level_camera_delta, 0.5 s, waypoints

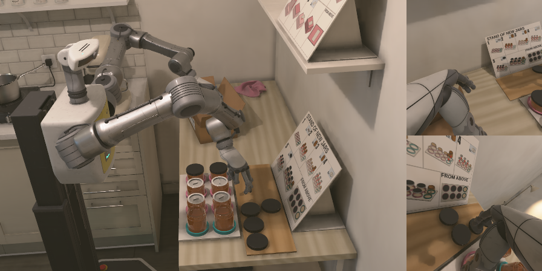R 82 990 1330, -1 100 -1, 56 0 -83, 86, tips 10 0 133, 26 102 136, 7 102 135, -11 43 71. L -28 873 1752, 4 94 -34, -99 0 -12, 94, tips 10 4 133, 26 -106 135, 7 -106 135, -11 -44 71. Base. Camera 1101, -3 50 86, 100 5 0

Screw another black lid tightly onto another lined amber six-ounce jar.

R540556461501468499499t500499500i500500500m500500500r499500500 L500500500500500500501t499500500i500500500r500500500 B500500500
